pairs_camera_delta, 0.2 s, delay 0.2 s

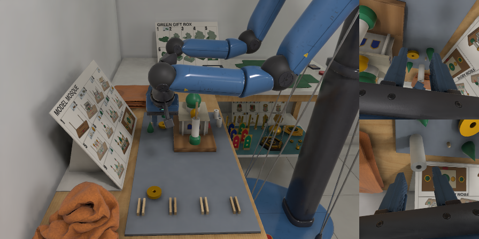R -118 -97 1088, -45 84 29, 38 48 -79, 43. L -57 5 866, -5 52 85, -100 1 -7, 38. Base. Camera 574, 2 -86 -51

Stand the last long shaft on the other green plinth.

R: position x=+0 y=+0 z=+0 | L: position x=-1 y=+3 z=-1 rotation rx=-0.2 ry=+1.8 rz=+0.8 | base forward=+0 left=+0 turn_left=+0.0
